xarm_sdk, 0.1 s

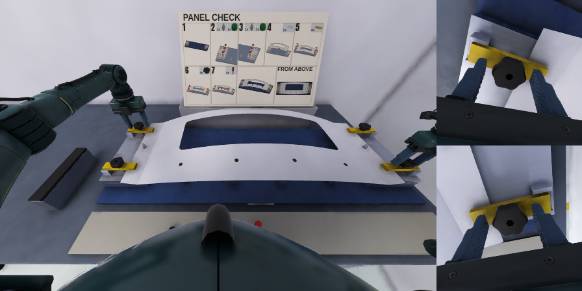R 417 -641 101, 0 -1 -100, -1 -100 1, 58. L 619 348 103, 0 0 -100, 13 -99 0, 58. Base. Head 0 46. Camera 110 0 495, 70 0 -72, 0 -100 0
right.set_servo_cartesian([417.1, -641.5, 100.7, 179.4, -0.1, -0.6])
right.set_gripper_position(450)
left.set_servo_cartesian([618.5, 347.6, 102.9, 179.7, -0.1, 7.3])
left.set_gripper_position(449)
base.move(0.0, 0.0, 0.0)
head.move(0.0, 45.7)

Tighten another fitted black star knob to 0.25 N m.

right.set_servo_cartesian([416.1, -640.5, 99.7, 179.4, -0.1, 26.9])
left.set_servo_cartesian([618.5, 346.5, 99.9, 179.7, -0.1, 34.3])
base.move(-0.1, 0.0, 0.0)
